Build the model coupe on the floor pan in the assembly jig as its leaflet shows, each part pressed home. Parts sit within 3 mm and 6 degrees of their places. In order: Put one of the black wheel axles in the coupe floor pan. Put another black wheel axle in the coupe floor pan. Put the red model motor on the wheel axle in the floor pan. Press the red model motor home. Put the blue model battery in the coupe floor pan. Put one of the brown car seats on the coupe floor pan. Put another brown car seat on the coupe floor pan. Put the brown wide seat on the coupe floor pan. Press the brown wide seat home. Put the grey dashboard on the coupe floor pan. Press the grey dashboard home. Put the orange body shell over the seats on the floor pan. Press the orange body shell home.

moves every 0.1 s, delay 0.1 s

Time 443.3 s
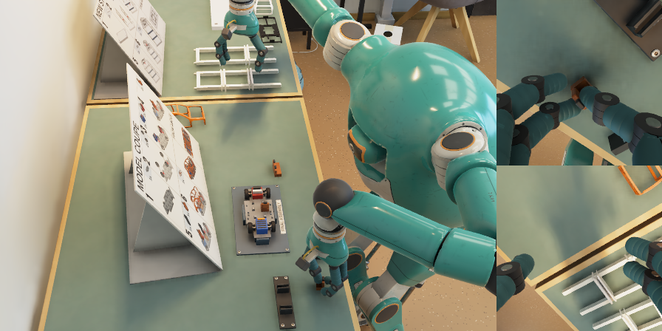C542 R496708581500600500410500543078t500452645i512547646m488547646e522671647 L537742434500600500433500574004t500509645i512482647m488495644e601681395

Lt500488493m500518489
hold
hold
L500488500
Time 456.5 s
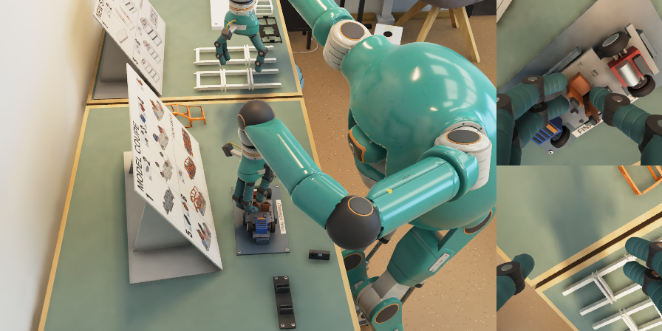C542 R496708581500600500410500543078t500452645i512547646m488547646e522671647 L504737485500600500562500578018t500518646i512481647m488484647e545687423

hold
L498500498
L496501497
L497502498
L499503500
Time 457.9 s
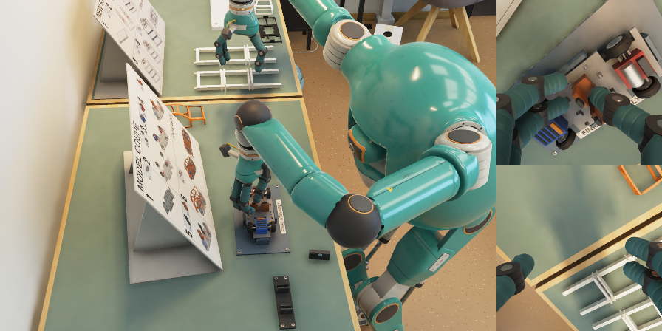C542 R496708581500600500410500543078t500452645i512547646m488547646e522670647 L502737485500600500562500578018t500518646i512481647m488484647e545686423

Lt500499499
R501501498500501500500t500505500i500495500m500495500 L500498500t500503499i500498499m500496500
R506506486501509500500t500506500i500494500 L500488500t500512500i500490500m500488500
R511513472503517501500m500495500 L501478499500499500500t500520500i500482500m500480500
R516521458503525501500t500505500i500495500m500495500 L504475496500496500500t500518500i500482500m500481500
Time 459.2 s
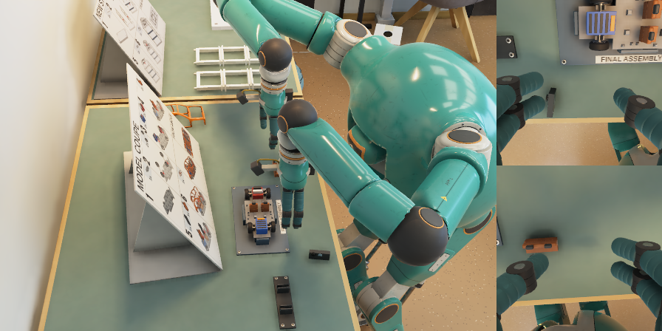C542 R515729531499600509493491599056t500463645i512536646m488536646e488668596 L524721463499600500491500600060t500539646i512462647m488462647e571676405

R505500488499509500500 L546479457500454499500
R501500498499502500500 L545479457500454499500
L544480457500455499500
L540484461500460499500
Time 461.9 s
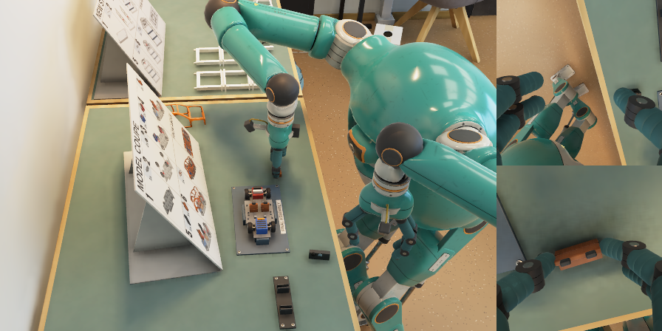C542 R519744523499600508511492599047t500472646i512525648m488546646e485675584 L559707429500600500404500527060t500539646i512462647m488462647e624671399

Rt500511497i500484495
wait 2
R500489500
R500475499500498500500e505483502
R499462492499491501500
R497455482498482501500
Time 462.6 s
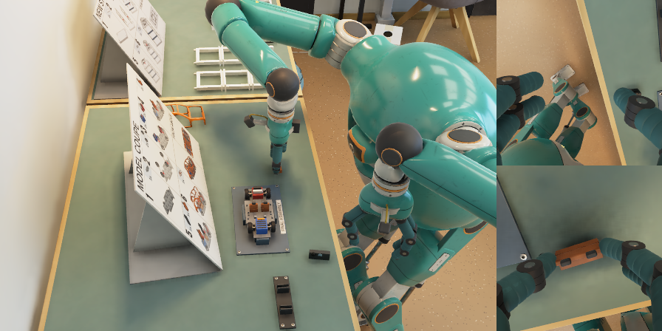C542 R519739523499600508509492599046t500472646i512525648m488546646e486671585 L559707429500600500404500527060t500539646i512462647m488462647e624670399

R493463469498470500500
R490475458499459500500
R489488453499454501500e503502462
R489497452499452502500
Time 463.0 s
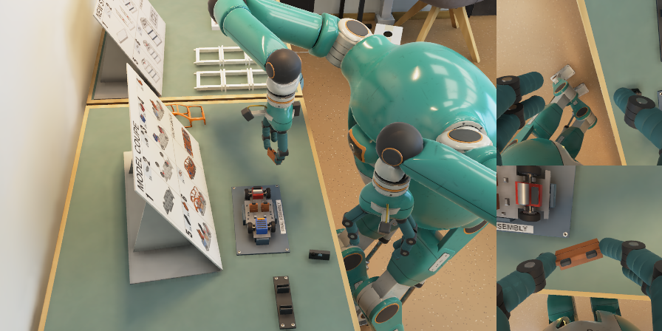C542 R516723510496600504467495594046t500472646i512525648m488546646e488667576 L559707429500600500404500527060t500539646i512462647m488462647e624670399

R489500452500452501500
R489501453501453501500
R490502459502459501500
R492504467502467500500
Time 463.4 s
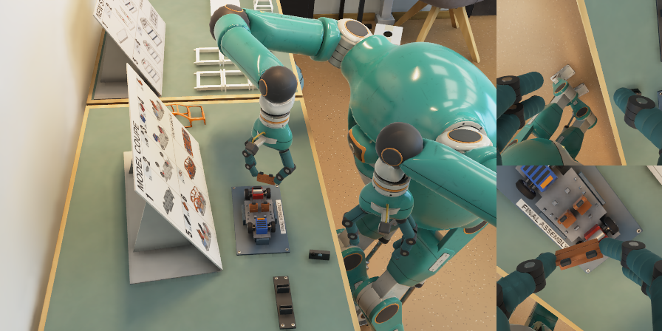C542 R511722489493600501413494549046t500472646i512525648m488546646e490671559 L559707429500600500404500527060t500539646i512462647m488462647e624670399

R495516480501480500500
R497528491499491501500
R498530497499497501500
R500525500
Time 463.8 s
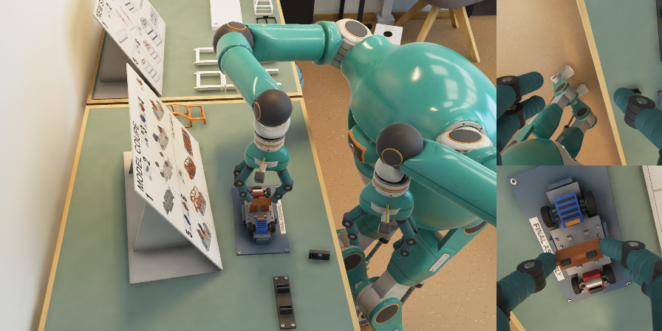C542 R508729479493600501402493517046t500472646i512525648m488546646e491676550 L559707429500600500404500528060t500539646i512462647m488462647e624670399

R501515500
R500505500
hold
hold
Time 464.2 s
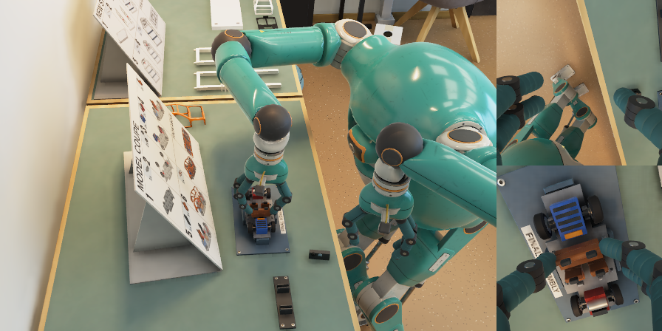C542 R508736479493600500402493517046t500472646i512525648m488546646e490680550 L559707429500600500404500527060t500539646i512462647m488462647e624670399

hold
R499502500
R499504500500501500500
R499504500
R500503500
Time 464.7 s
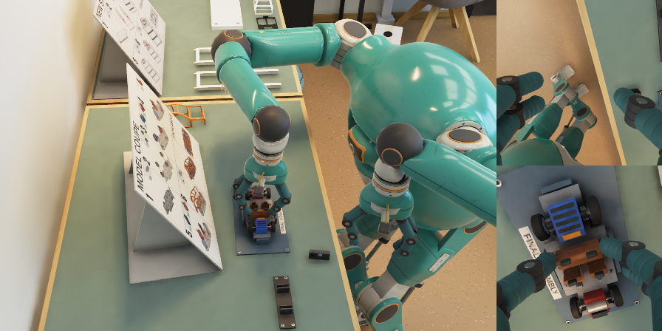C542 R508737479493600500402493517046t500472646i512525648m488546646e490680550 L559707429500600500404500527060t500539646i512462647m488462647e624670399

R500503500
R500503500
R500503500
R500503500
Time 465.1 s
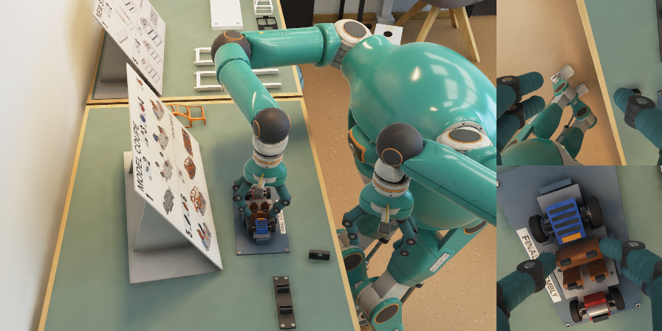C542 R508738479493600500402493517046t500472646i512525648m488546646e490681550 L559707429500600500404500527060t500539646i512462647m488462647e624670399

R500502500
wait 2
Rt500485499i500514500
Rt500476498i500518500
Rt500475498i500518500
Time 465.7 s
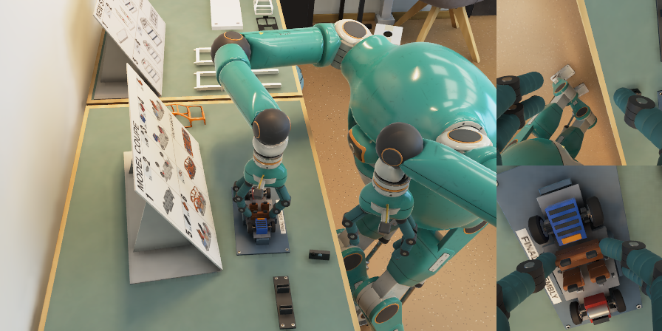C542 R508738479493600500402493517048t500471646i512525647m488546646e490682550 L559707429500600500404500527060t500539646i512462647m488462647e624670399

Rt500490499i500511499
Rt500506500i500500499
Rt500512501i500495499
Rt500510501
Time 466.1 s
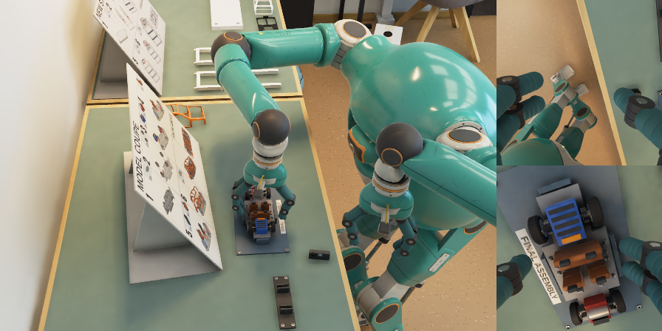C542 R508739479493600500402493517075t500452644i512542647m488546646e490682550 L559707429500600500404500527060t500539646i512462647m488462647e624670399

Rt500506501i500496500
hold
hold
hold
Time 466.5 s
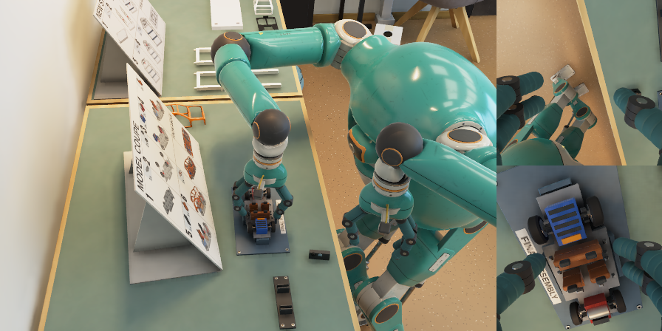C542 R508739479493600500402493517061t500463646i512536647m488546646e490682550 L559707429500600500404500527060t500539646i512462647m488462647e624670399

hold
R499488500500500496500
R497478500500500492500
R489482501
R482492501
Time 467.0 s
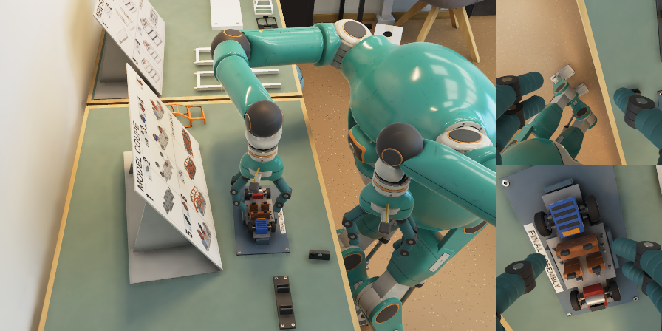C542 R507733479500600500402499517061t500463646i512536647m488546646e490680551 L559707429499600500404500527060t500539646i512462647m488462647e624670399

R480499500
R482504500e499499503
R489506500500500500500
R496507500
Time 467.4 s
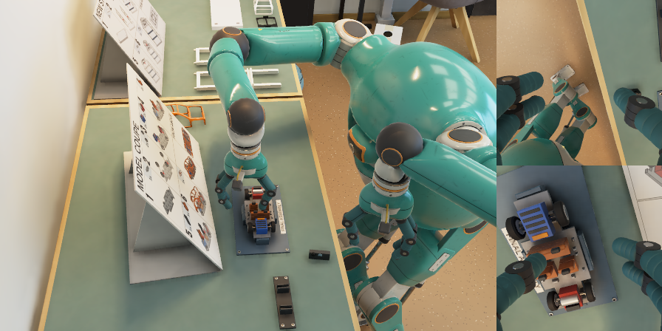C542 R499733479500600501402500517061t500463646i512536647m488546646e489680553 L559707429499600500404500527060t500539646i512462647m488462647e624670399

R499509501
R500510501
R500510501
R500511502
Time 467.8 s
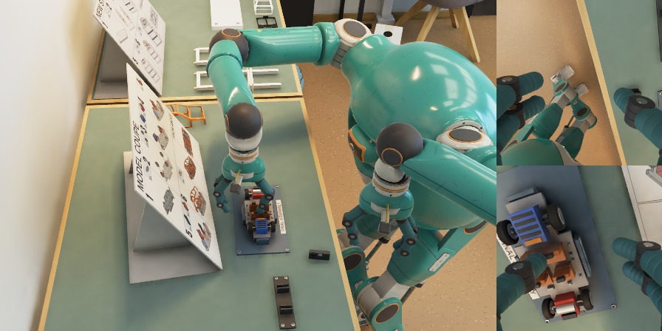C542 R498736479500600500402500517061t500463645i512536647m488546646e489681553 L559707429499600500404500527060t500539646i512462647m488462647e624670399

R500511502
R500509501
R500501500t500498501
R500492500t500497502
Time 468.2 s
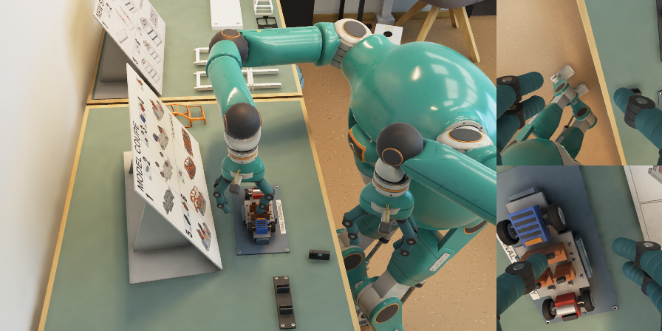C542 R498736479502600499402502518060t500464645i512536647m488546646e489682554 L559707429500600500404500527060t500539646i512462647m488462647e624670399

R500484499t500496502
R500481499t500498501
R501489500t500501499
hold
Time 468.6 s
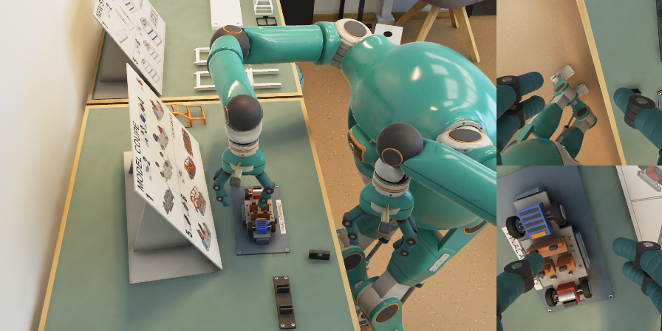C542 R498730479500600500402500518064t500460647i512536647m488546646e490679553 L559707429499600500404500527060t500539646i512462647m488462647e624670399

Rt500502499
hold
R500499502500501500500t500494500i500507500m500497500 L498503502
R499499514500508500500t500490500i500511500m500501500 L490516513500500497500
R499499529500517500500t500490500 L480530526500500495500
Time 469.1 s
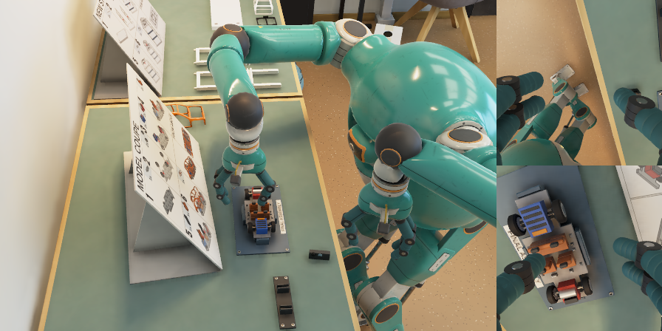C542 R499729480500600500402500520065t500460646i512538647m488545646e490678553 L558708430500600500404500527060t500539646i512462647m488462647e624670399

R498500546500527500500 L467543540500500494500e437506494
R498499560500535500500 L460548549500500495500
R498495566500538499500e494491566 L465533544
R499490567500539499500e502485567 L475515533
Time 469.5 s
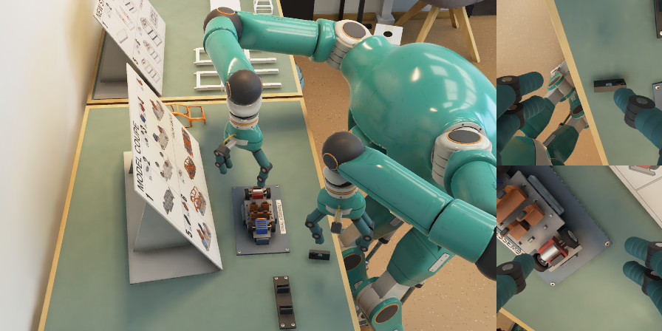C542 R498729502499600500420500560077t500452646i512546647m488547646e485677572 L543727448509600499404508528060t500539646i512462647m488462647e598673397

R500485567501540499500 L487505517
R499482567501540499500
R498478567501539500500
R499477567501539500500
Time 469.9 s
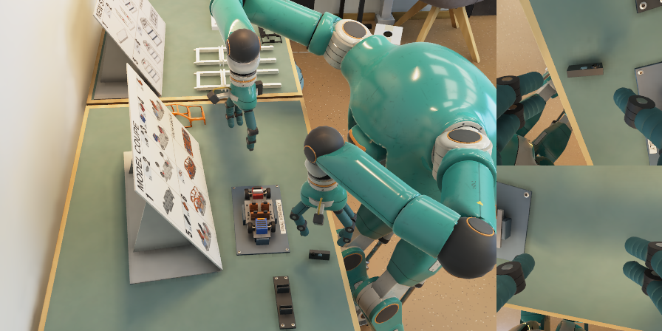C542 R497722532500600499468501595077t500452646i512547647m488547646e488672602 L538729455508600500404508527060t500539646i512462647m488462647e585675399

R499477567501539499500
R498477567501539499500
R498479567500539499500
R499482564500538499500
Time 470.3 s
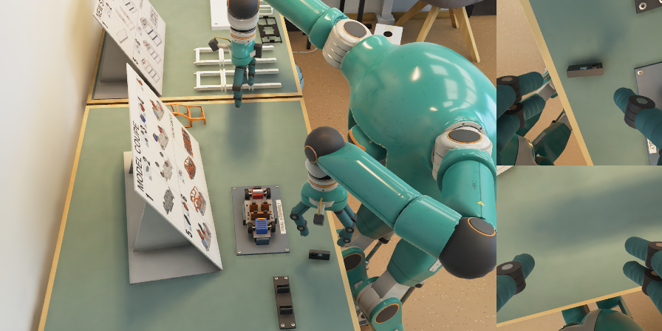C542 R497712561500600499527501596078t500452646i512547647m488547646e504669631 L538729455508600500404507527060t500539646i512462647m488462647e585675399

R500488552501531499500
R499492536501521500500
R499496519501511500500
L500500500
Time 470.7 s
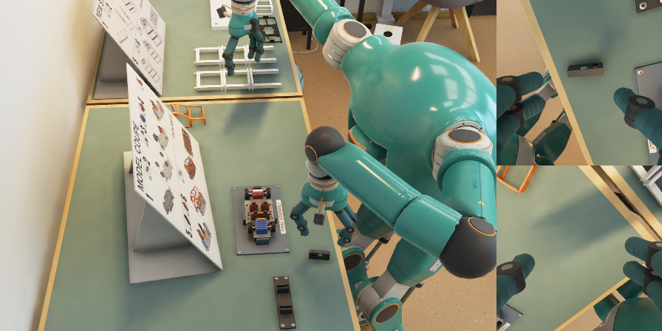C542 R497707581500600499564501577078t500452646i512547647m488547646e522670648 L539729455508600500404507527060t500539646i512462647m488462647e585675399

hold
hold
hold
L497516498500502500500
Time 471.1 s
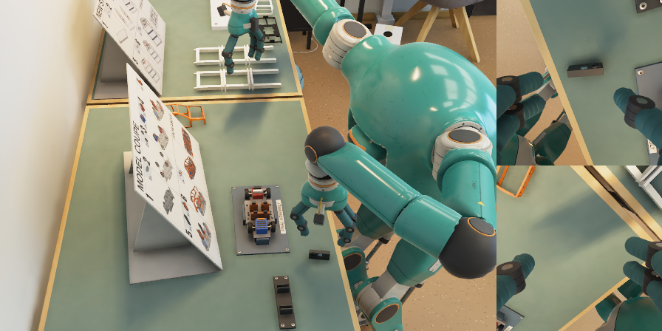C542 R497707582500600500564500576078t500452646i512547647m488547646e523671648 L539729455508600500404507527060t500539646i512462647m488462647e585675399

L495531495500504500500
L497533496
L499527499500501500500
L500516500
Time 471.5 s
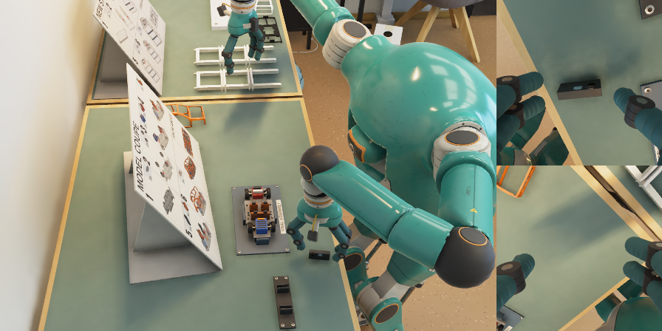C542 R497707582500600500564500577078t500452646i512547647m488547646e523671648 L537740453508600500405508531060t500539646i512462647m488462647e584679398

L500505500
hold
L500500500
Lt500490500i500492500m500509500
Lt500488500m500515500
hold
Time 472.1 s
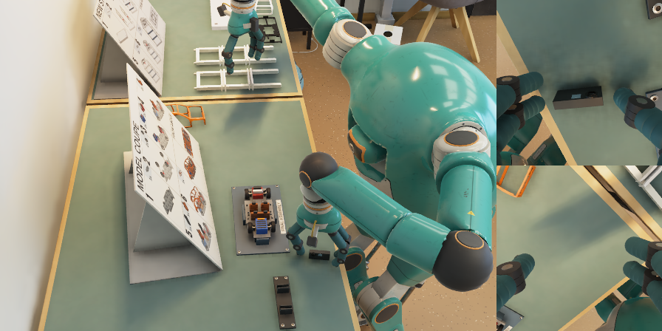C542 R497707582500600500564500577078t500452646i512547647m488547646e523671648 L537743453508600499405508531059t500538646i512461647m488463647e584681398

Li500497500
Lt500497500m500507500
Lt500495499m500511498
Lt500493498m500515497
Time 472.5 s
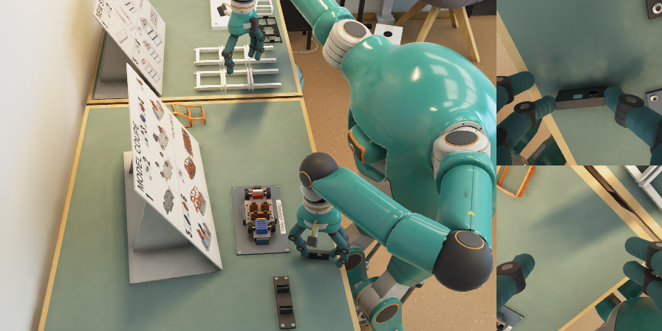C542 R497707582500600500564500577078t500452646i512547647m488547646e523671648 L537743453508600499405508531049t500530646i512454647m488473647e584681398

Lt500491498m500518496
Lt500488497m500520494
Lt500486496m500520493
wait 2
L500487500
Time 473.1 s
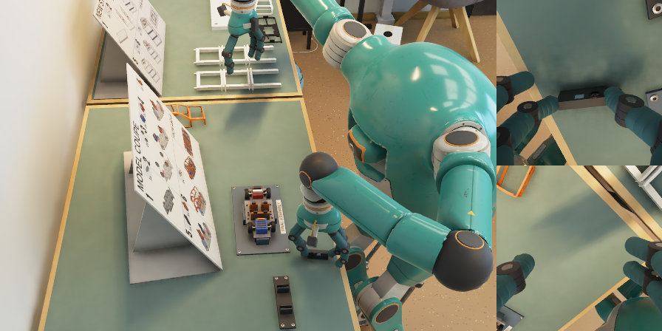C542 R497707582500600500564500577078t500452646i512547647m488547646e523671648 L537743453508600499405508531048t500530646i512454647m488475647e584681398

L498473502
L491461510500499500500
L482455520500498499500e473481515
L470463532500496499500e457484523
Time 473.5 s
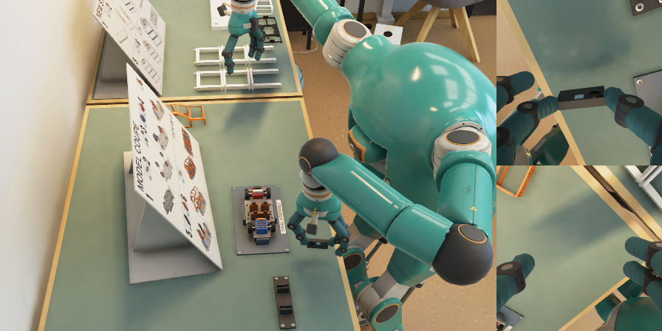C542 R497707582500600500564500577078t500452646i512547647m488547646e523671648 L536732455508600500405507530048t500529646i512454647m488475647e582677400

L462478543500494499500e447491530
L458491548500494499500e444494538
L458498547500494500500e451496539
L462500542500495501500
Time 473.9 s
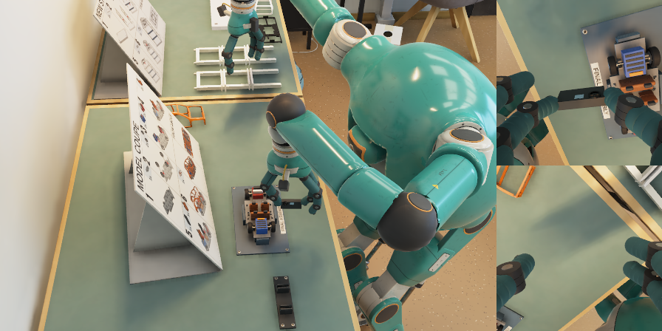C542 R497707582500600500564500577078t500452646i512547647m488547646e523671648 L520721473510600500403509523048t500529646i512454647m488475647e560672413

L469503535500496501500
L480516522500497501500
L491527510
L498531502
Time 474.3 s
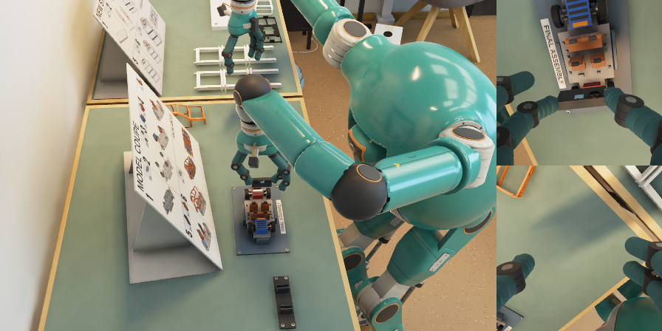C542 R497707582500600500564500577078t500452646i512547647m488547646e523670648 L507724488510600501402509517048t500529646i512454647m488475647e546673427

L500526500
L500516500
hold
hold
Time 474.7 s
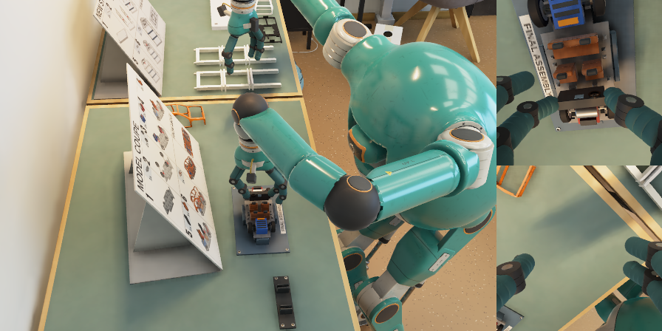C542 R497707582500600500564500577078t500452646i512547647m488547646e523670648 L506735489509600501402509517048t500529646i512454647m488475647e544679426

hold
L500501499
L500503499
L500504499
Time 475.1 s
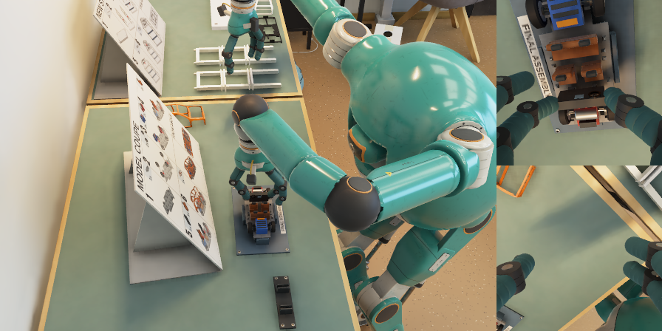C542 R497707582500600500564500577078t500452646i512547647m488547646e523670648 L506735489509600501402509517048t500529646i512454647m488475647e544679426

L500503500
L500502500
L500503500
L500504500
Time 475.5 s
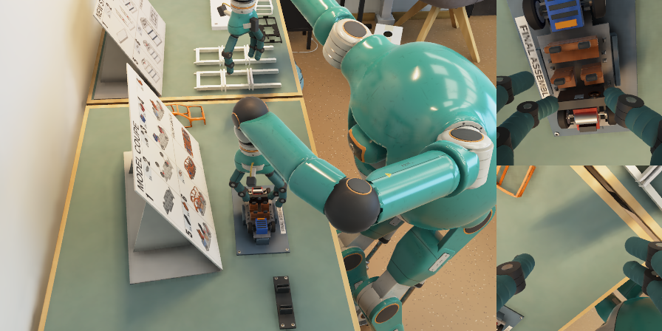C542 R497707582500600500564500577078t500452646i512547647m488547646e523670648 L506737488509600501402509517048t500529646i512454647m488475647e544680426

L500503500
hold
L500501500
hold
Lt500496500m500504499
Lt500507500m500492500
Lt500515500m500483500
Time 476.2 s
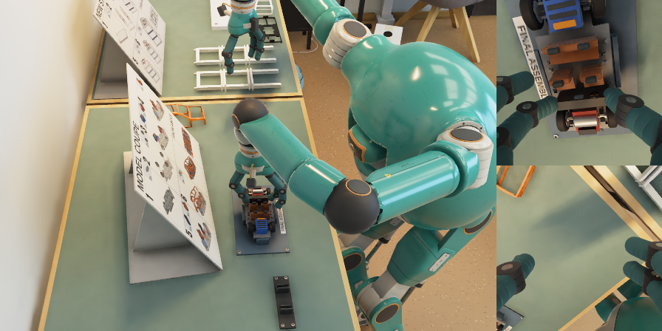C542 R497707582500600500564500577078t500452646i512547647m488547646e523670648 L506737488509600501402509517049t500530646i512454647m488474647e544680426

Lt500521498m500483499
Lt500511499m500486499
Lt500499500m500498499
Lt500493501m500503500
